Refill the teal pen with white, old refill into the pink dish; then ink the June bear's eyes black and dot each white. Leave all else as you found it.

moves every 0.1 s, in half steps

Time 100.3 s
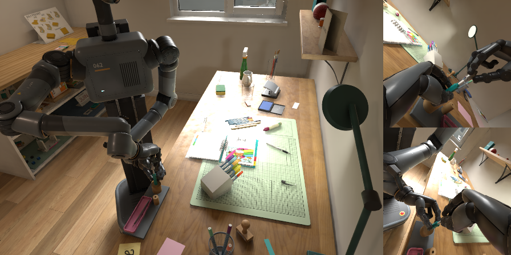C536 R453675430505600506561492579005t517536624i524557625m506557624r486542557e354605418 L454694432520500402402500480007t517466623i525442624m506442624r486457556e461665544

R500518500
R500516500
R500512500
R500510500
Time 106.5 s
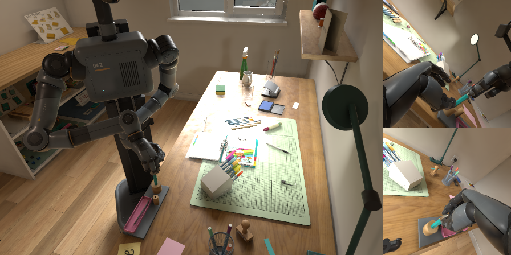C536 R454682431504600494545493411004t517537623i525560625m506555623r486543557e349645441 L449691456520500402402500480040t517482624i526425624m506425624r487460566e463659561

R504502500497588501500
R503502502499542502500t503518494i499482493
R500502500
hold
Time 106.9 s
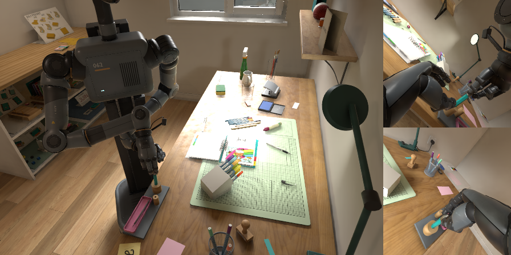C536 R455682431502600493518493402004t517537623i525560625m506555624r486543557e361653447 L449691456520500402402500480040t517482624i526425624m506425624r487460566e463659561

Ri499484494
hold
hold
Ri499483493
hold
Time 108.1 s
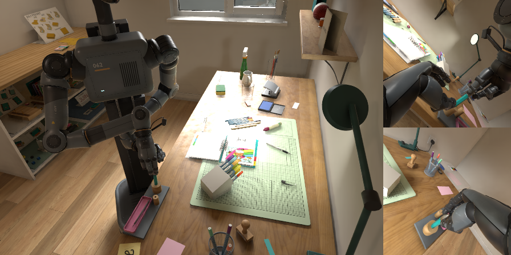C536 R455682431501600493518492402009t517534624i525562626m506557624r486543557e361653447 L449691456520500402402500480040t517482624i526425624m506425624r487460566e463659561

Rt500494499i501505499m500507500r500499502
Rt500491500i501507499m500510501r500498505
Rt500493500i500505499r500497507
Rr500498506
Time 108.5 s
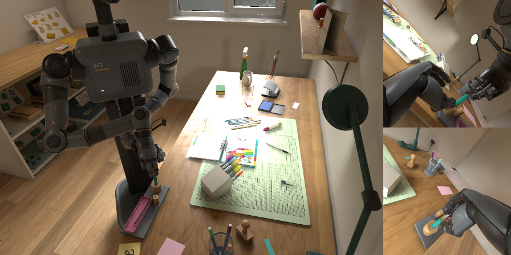C536 R455682431501600493518493402025t517526624i525569625m506567625r487540563e361653447 L449691456520500402402500480040t517482624i526425624m506425624r487460566e463659561

Rr500499505
Ri500499500r500500503
R500500500500490500500e491492488
R501502498503450502500e453470466
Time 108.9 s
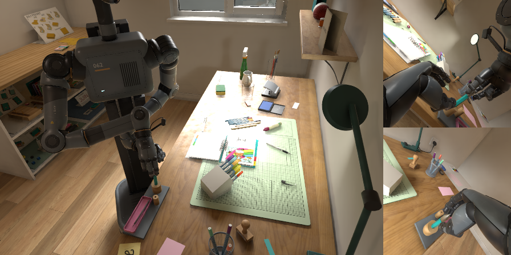C536 R455682432501600493526493404026t517526624i525568625m506568625r487540566e360652446 L449691456520500402402500480040t517482624i526425624m506425624r487460566e463659561

R501502498507412504500
R498498499509394505500e415428448
R498498499509390505500
R500498500506390506500e453404443
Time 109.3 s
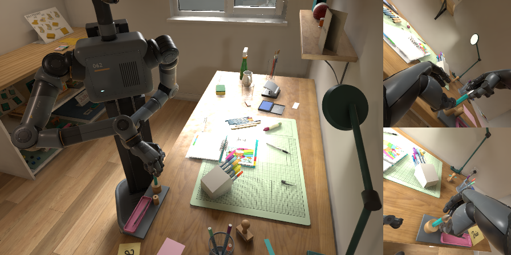C536 R454683431499600499586501450026t517526624i525568625m506568625r487540566e345638435 L449691456520500402402500480040t517482624i526425624m506425624r487460566e463659561

R502498501505392508500
R501496498505394508500
R501498498502396508500
R501498498499400509500
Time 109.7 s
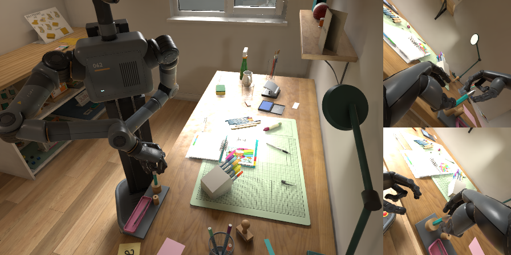C536 R454683431494600498598507516026t517526624i525568625m506568625r487540566e346616423 L449691456520500402402500480040t517482624i526425624m506425624r487460566e463659561

R502498501498400508500e564446469
R502496501498398508500
R501498503496394507500
R501498503494390506500
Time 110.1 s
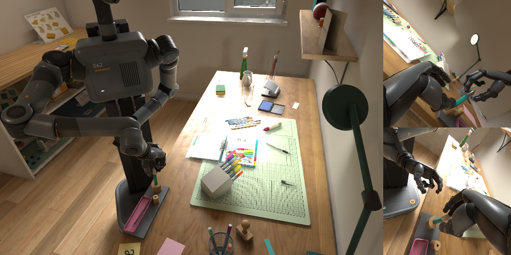C536 R454683431494599488551514585026t517526624i525568625m506568625r487540566e360608418 L449691456520500402402500480040t517482624i526425624m506425624r487460566e463659561

R500500504491390506500
R500498504491390504500
R499500502489390503500e568488504
R497500501490392501500
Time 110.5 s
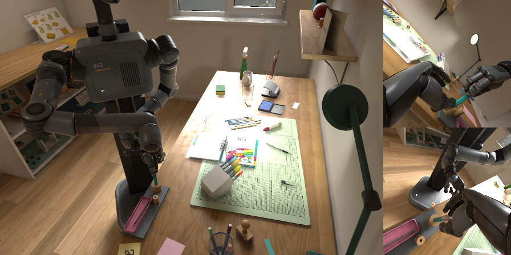C536 R454683431504598481482520596026t517526624i525568625m506568625r487540566e375607418 L449691456520500402402500480040t517482624i526425624m506425624r487460566e463659561

R497500501489390498500e545480504
R498500499491390495500
R498500499491392495500
R497500498493392493500e508476498
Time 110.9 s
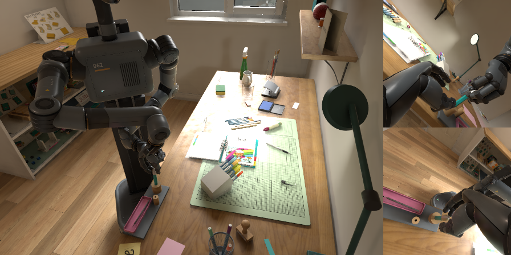C536 R454683431525596488414528543026t517526624i525568625m506568625r487540566e382604418 L449691456520500402402500480040t517482624i526425624m506425624r487460566e463659561

R498500499495394492500
R498500499498430496500
R500500500498472499500
hold
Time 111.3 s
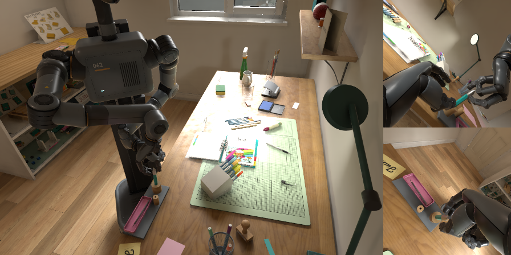C536 R454682431531595498405531503026t517526624i525568625m506568625r487540566e382600418 L449691456520500402402500480040t517482624i526425624m506425624r487460566e463659561

hold
Rt500502500i500499500m500498500
Rt500505500i500496500m500495500
Ri500496500m500495500
Rt500504500i500495500m500494500
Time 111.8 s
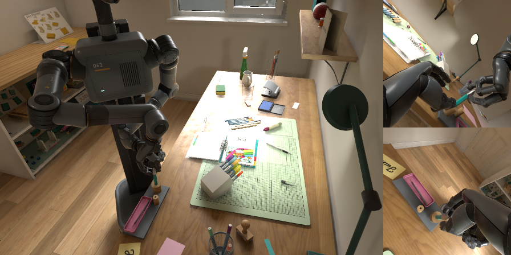C536 R454683431531595498405531503020t517529624i525566625m506565625r487540566e383600418 L449691456520500402402500480040t517482624i526425624m506425624r487460566e463659561

Rt500504500i500495500m500494500
Rt500504500i500495500m500494500
Rt500504500i500499500m500494500
Rt500499500m500494500
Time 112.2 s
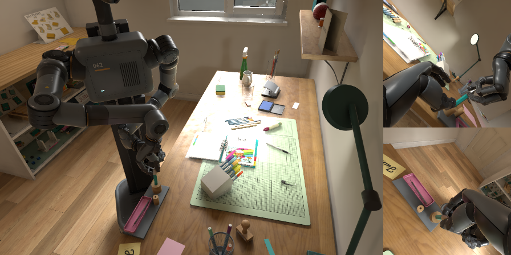C536 R454683431531595498405531504011t517532624i525561625m506557625r487540566e383600418 L449691456520500402402500480040t517482624i526425624m506425624r487460566e463659561

Rt500503499i500497499m500498499
Rt501511497i499493498m500497498r500500498
Rt501514496i499492498m500497498r500500497
Rm500497498r500500497
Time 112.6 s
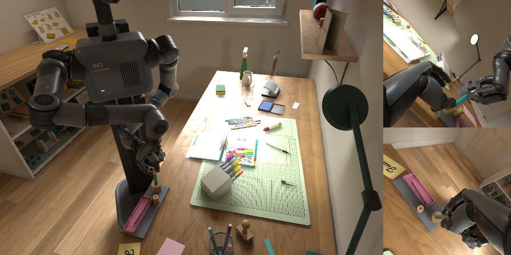C536 R454683431531595498405531504007t516534623i525561625m506554624r487540565e383600418 L449691456520500402402500480040t517482624i526425624m506425624r487460566e463659561

R500500500501504498500t502513496i499491497m500497498r500500497
R499500502501540498500t502514496i499489497m500496498r500500497
R501500503501584498500r500500497
R501500505502608501500t503515495i499488496r500500497e490520501
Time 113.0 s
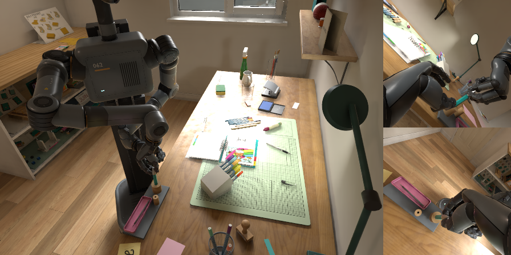C536 R454682431529595489411531533005t516535623i525561625m506553623r487540561e381603418 L449691456520500402402500480040t517482624i526425624m506425624r487460566e463659561

R502500504502614501500t504517494i499487495m500496498
R504500505501616498500t504518493i499486495r500501498
R504500505501616498500m500496498r500501498e469514497
R503500502501616498500
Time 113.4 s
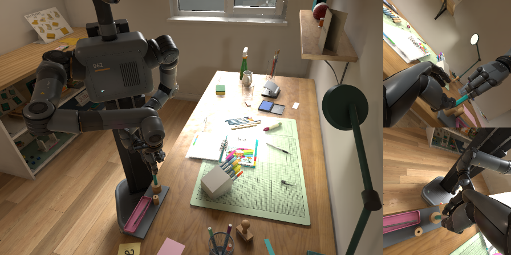C536 R454683431510595471468531589004t516535623i525561625m506552623r487541558e377606418 L449691456520500402402500480040t517482624i526425624m506425624r487460566e463659561

R503500502501616498500
R503500502501616498500m500497499r500501499
R504500500501614498500e456504499
R503500499500614500500
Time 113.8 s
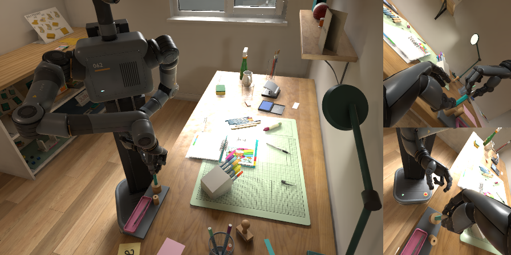C536 R454683431487595472539531587004t516535623i525560625m506552623r487542557e367609418 L449692456520500402402500480040t517482624i526425624m506425624r487460566e463659561

R503500499500614500500
R504500498500616500500
R502500497498616499500
R499500497498616499500t505518493m500498499r500501500
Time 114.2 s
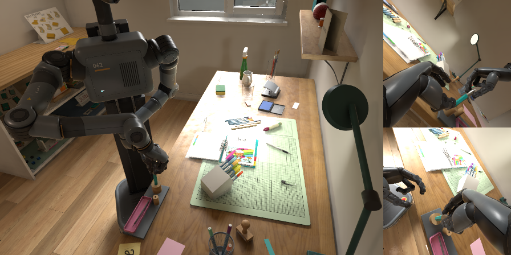C536 R455683431469595492591532527004t516536623i525561625m506552623r487542557e360612419 L449692456520500402402500480040t517482624i526425624m506425624r487460566e463659561

R499500497498616499500
R499500497498614499500
R499500497500614500500
R499500497500616500500e516544517
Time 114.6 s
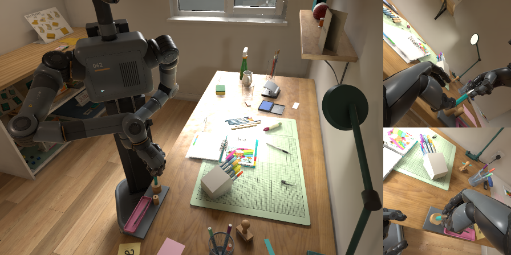C536 R455683431477595521573531439004t516536623i525561625m506552623r486543557e358621422 L449691456520500402402500480040t517482624i526425624m506425624r487460566e463659561

R498500499499614502500
R498500499499576502500
R500500500499530502500
hold
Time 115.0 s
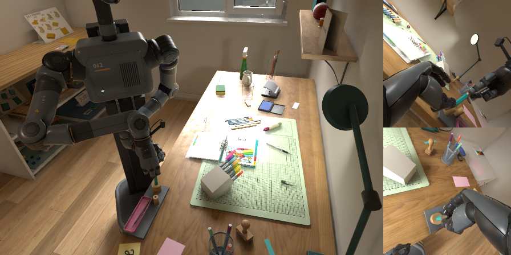C536 R455683431491595530530531410004t516536623i525561625m506552623r486543557e361628425 L449691456520500402402500480040t517482624i526425624m506425624r487460566e463659561

hold
Rt505516495i499487496m500499500
Rt502507498i500495498
Rt500499500i500501500m500501500
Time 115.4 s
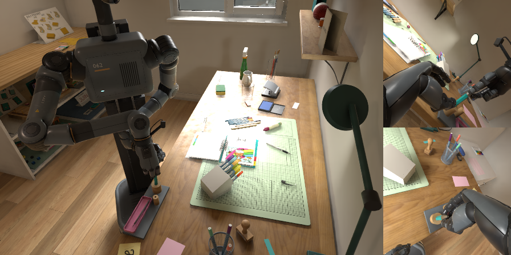C536 R455683431491595530529531409005t516535623i525561625m506552623r486543557e361628425 L449691456520500402402500480040t517482624i526425624m506425624r487460566e463659561

hold
Rt500499500i500502500m500502500
Rt500498500i500502500m500503500
Rt500496500i500504500m500506501
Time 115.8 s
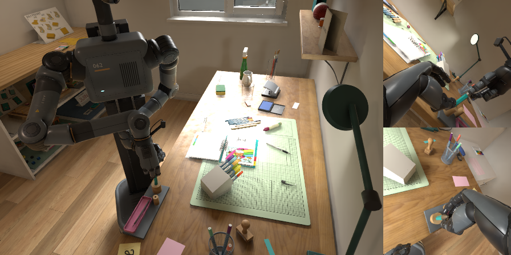C536 R455683431491595530529531409010t516532623i525564625m506554623r486543557e361628425 L449691456520500402402500480040t517482624i526425624m506425624r487460566e463659561

Rt501491500i501507500m500516501r500498504
Rt501494500i500504499m500518501r500497507
Rm500515500r500498507
R500500500500496500500m500503501r500499505
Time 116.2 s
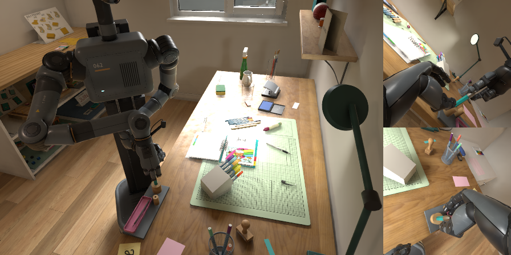C536 R455683431491595530529531410028t517526623i525568624m506573624r487540564e361628425 L449691456520500402402500480040t517482624i526425624m506425624r487460566e463659561

R501500503500460500500m500497500r500500503
R502500504500416500500m500495500r500500502e480462483
R502500504498392499500m500497500
R502500504498384499500r500500501
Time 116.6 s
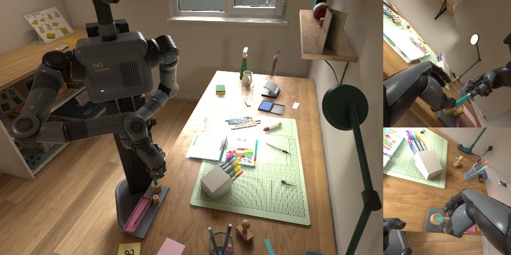C536 R455683431475595518577531444026t517526623i525569624m506568624r487540566e358622422 L449691456520500402402500480040t517482624i526425624m506425624r487460566e463659561

R500500504500384500500
R500498504500384500500
R500498504500384500500
R497500505500384500500
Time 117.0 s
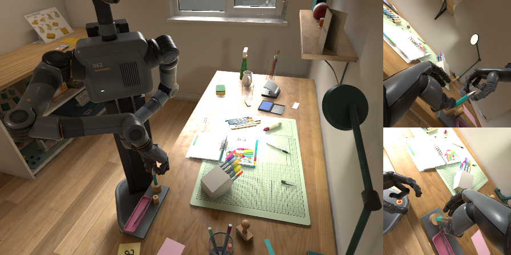C536 R455683431470595492592531523026t517526623i525569624m506568624r487540567e359613419 L449691456520500402402500480040t517482624i526425624m506425624r487460566e463659561

R497500505500384500500
R497500505500384500500
R496500502499384502500
R495500501499384502500
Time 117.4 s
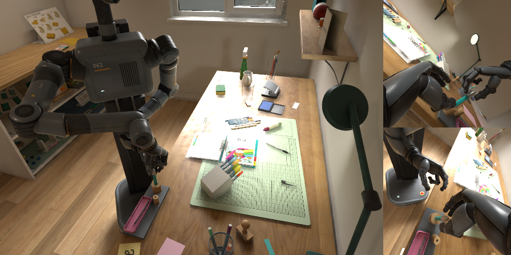C536 R454683431487595471542532585026t517526623i525569624m506568624r487540567e367608417 L449691456520500402402500480040t517482624i526425624m506425624r487460566e463659561

R495500501501384503500
R495500501501384503500e548488501
R496500500499384502500
R495500497499384502500
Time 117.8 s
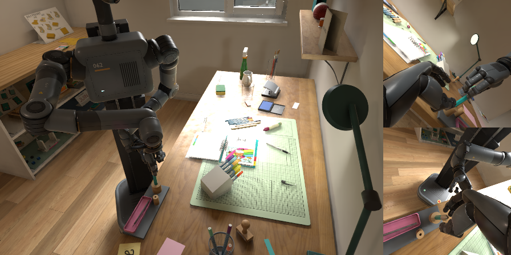C536 R454683431513595472461531587026t517526623i525569624m506568624r487540567e376606418 L449691456520500402402500480040t517482624i526425624m506425624r487460566e463659561

R497500498499384502500e534480502
R498500496499384502500
R498500496499384502500
R500500496499388502500
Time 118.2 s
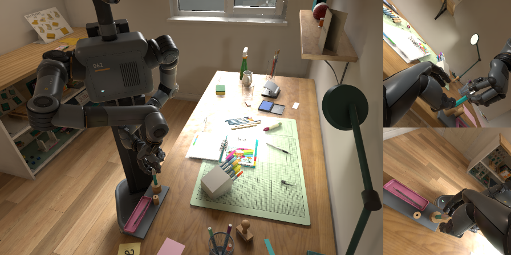C536 R454683431529595489412531536026t517526623i525569624m506568624r487540567e382602418 L449691456520500402402500480040t517482624i526425624m506425624r487460566e463659561

R499500497497424501500
R500500500500470500500
R500500500
R500498500500500500500
hold
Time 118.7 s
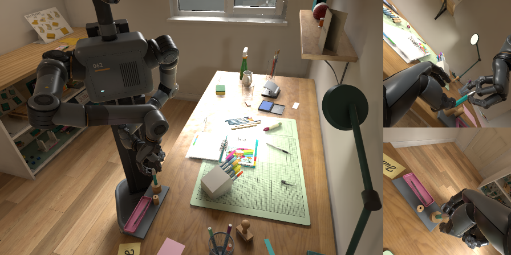C536 R454683431531595499405531504026t517526623i525569624m506568624r487540567e382600418 L449691456520500402402500480040t517482624i526425624m506425624r487460566e463659561

R500500500m500499500
Rt500504500i500497500m500496500
Rm500496500
Ri500496500m500495500
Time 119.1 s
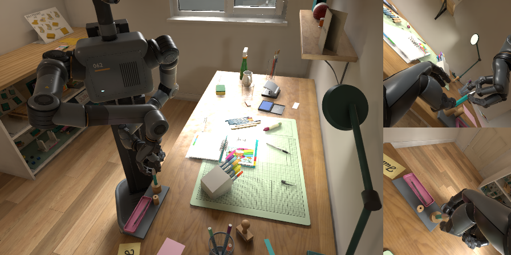C536 R454683431531595499405531504020t517529623i525566624m506564624r487540567e382600418 L449691456520500402402500480040t517482624i526425624m506425624r487460566e463659561

Rt500503500i500496500m500495500
Rt500503500m500495500
Rt500503500i500496500m500495500
Rt500503500i500496500m500495500
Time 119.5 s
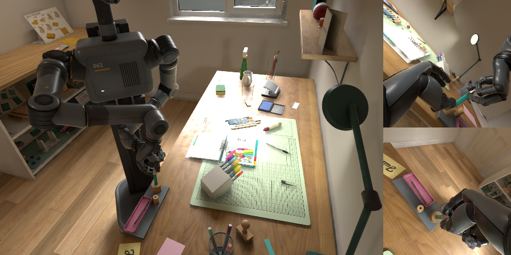C536 R454683431531595499405531504012t517532623i525562624m506558625r487540567e382600418 L449691456520500402402500480040t517482624i526425624m506425624r487460566e463659561

Rt500503500i500496500m500495500
Rt500499500i500501500m500499500
Rt501506498i500498499m500498498r500500499
Rt501514496i500495498m500495497r500500497
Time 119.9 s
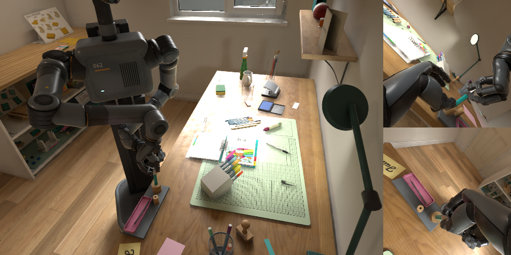C536 R454683431531595499405531504009t517533623i525561624m506557624r487540566e382600418 L449691456520500402402500480040t517482624i526425624m506425624r487460566e463659561

Ri500494498m500494497
Ri499494498r500500497
R500500500500504500500i499492498m500493497r500500497
R501500503500540500500t501511496r500500497e502504501
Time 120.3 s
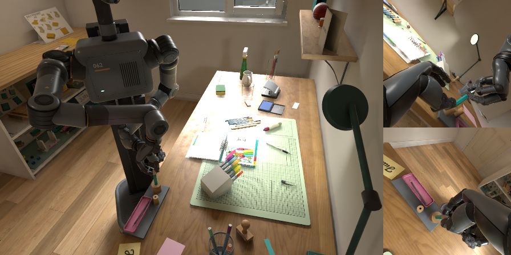C536 R454683431530595497405531508007t517535623i525560624m506556624r487540562e382600418 L449691456520500402402500480040t517482624i526425624m506425624r487460566e463659561

R500500504500584500500t501512496r500500497
R502500504501608498500t501513495r500500497
R502500504501616498500t501516495i499491497m500493497e478518498
R502500504500616500500t502517494r500501498
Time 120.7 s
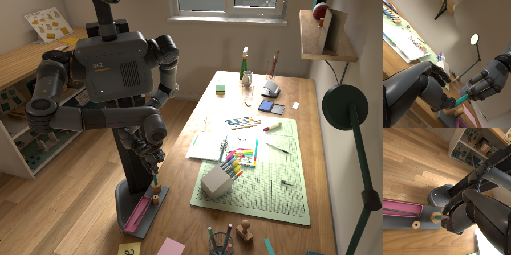C536 R454683431522595478433531568006t517535623i525560624m506555624r487540559e380604418 L449691456520500402402500480040t517482624i526425624m506425624r487460566e463659561

R502500504500614500500
R503500502501616498500r500501499e464512497
R506500501501616498500r500501499
R504500500501616498500
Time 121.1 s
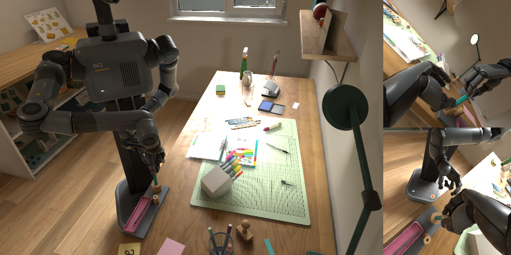C536 R454683431493595469519531593006t517535623i525560624m506555624r487542557e373607417 L449691456520500402402500480040t517482624i526425624m506425624r487460566e463659561

R504500500501616498500
R503500499501614498500e458504500
R504500498500614500500
R502500497500616500500
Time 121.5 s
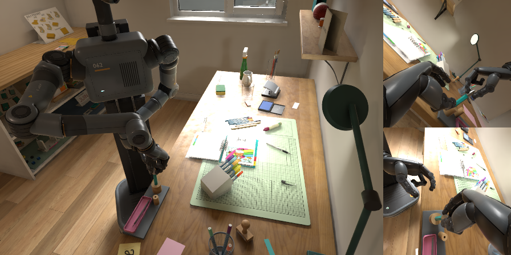C536 R455683431472595485583531546006t517535623i525560624m506555624r487542557e364608417 L449691456520500402402500480040t517482624i526425624m506425624r487460566e463659561

R501500498501616498500
R499500497500614500500
R499500497500614500500
R499500497500616500500
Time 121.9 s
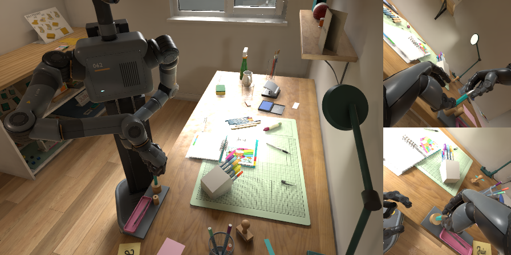C536 R455683431470595509592531476006t517535623i525560624m506555624r487542557e358615420 L449691456520500402402500480040t517482624i526425624m506425624r487460566e463659561

R499500497500616500500
R498500499499616502500
R497500498499612502500e525542517
R498500499499576502500
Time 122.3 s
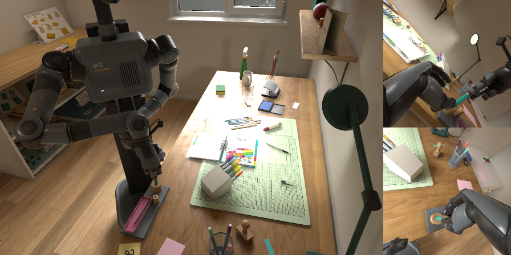C536 R455683431487595529541531414006t517535623i525560624m506555624r487542557e360625424 L449691456520500402402500480040t517482624i526425624m506425624r487460566e463659561

R500500500499530502500
hold
R501500503
Rt501514495m500494497r500501499
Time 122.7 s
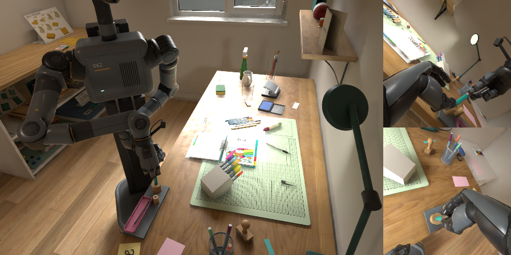C536 R455683431491595529529531409006t517535623i525560624m506555624r487542557e361626424 L449691456520500402402500480040t517482624i526425624m506425624r487460566e463659561

R501500503500500500500t500506498i500496499m500498499r500501500
Rt500499500i500501500m500501500r500499500
Rt500499500i500501500r500499501
Rt500498500i500502500m500502500
Rt500498500i500502500m500503500
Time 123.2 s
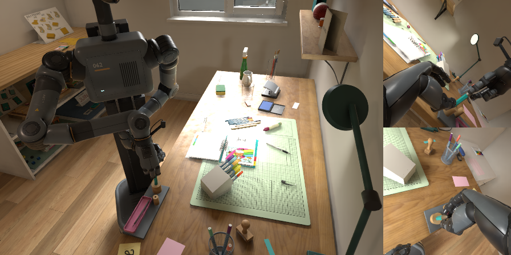C536 R455683431491595529529531409011t517532623i525563625m506556624r487542557e361627424 L449691456520500402402500480040t517482624i526425624m506425624r487460566e463659561

Rt500496500i500504500m500506500
Rt500494501i501507500m500513501r500499504
Rt500495500m500514501r500498506
Ri500502500m500508501r500498506
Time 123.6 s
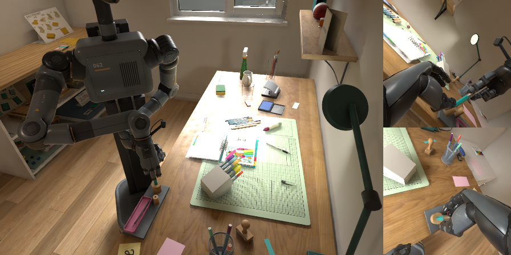C536 R455683431491595529529531409026t517527623i526569625m506570624r487540562e361627424 L449691456520500402402500480040t517482624i526425624m506425624r487460566e463659561

R500500500500496500500t500498500m500501500r500500505
R500500500500460500500m500498500
R503500502500416500500r500500502
R502500504500392500500e482452480
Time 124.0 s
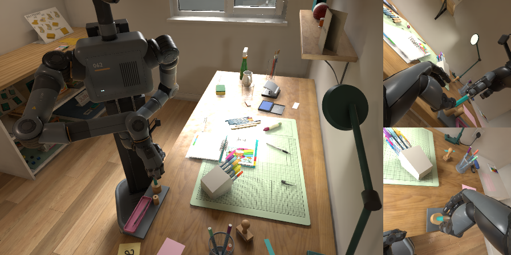C536 R455683431479595523563531429027t517525624i525568625m506569624r487540566e359623423 L449691456520500402402500480040t517482624i526425624m506425624r487460566e463659561

R502498504500384500500r500500501
R502498504500382500500
R500498504500384500500
R500500504500384500500
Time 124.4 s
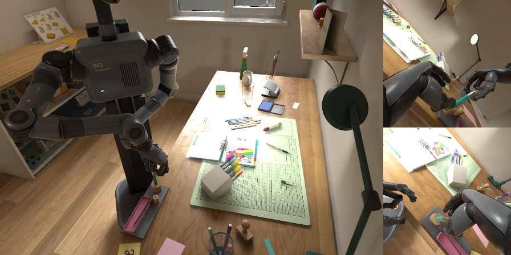C536 R455683431468595502595532493027t517525624i525568625m506568624r487540567e359613419 L449691456520500402402500480040t517482624i526425624m506425624r487460566e463659561

R498500503500384500500
R498498503500384500500
R498498503500384500500
R496498502500384500500
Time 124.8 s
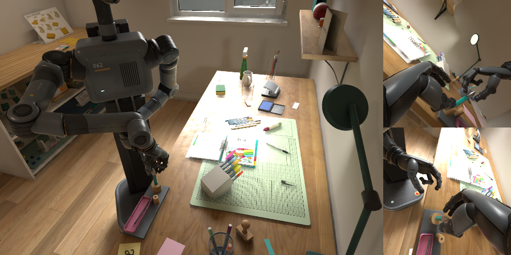C536 R454683431481595475559532574027t517525624i525568625m506568624r487540567e365607417 L449691456520500402402500480040t517482624i526425624m506425624r487460566e463659561

R496500502500384500500
R495500501502384501500
R496498500501384503500e546488502
R496498500499384502500
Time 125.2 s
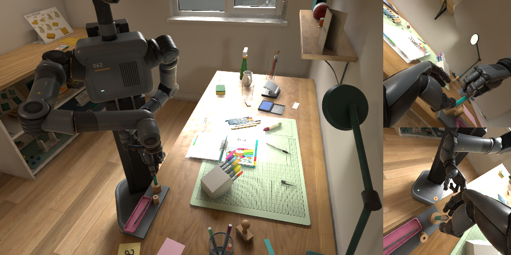C536 R454683431507595470481531593027t517525624i525568625m506568624r487540567e374606417 L449691456520500402402500480040t517482624i526425624m506425624r487460566e463659561

R497500498499384502500
R497500498499384502500e536484503
R498500496499384502500
R498500496497384501500
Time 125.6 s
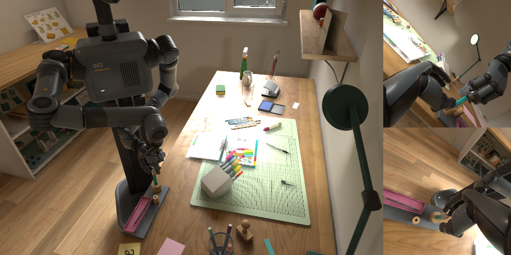C536 R454683431526595483422531554027t517525624i525568625m506568624r487540567e381602418 L449691456520500402402500480040t517482624i526425624m506425624r487460566e463659561

R500500496497388501500e514474499
R499498497499424502500
R500498500500470500500
R500500500500494500500
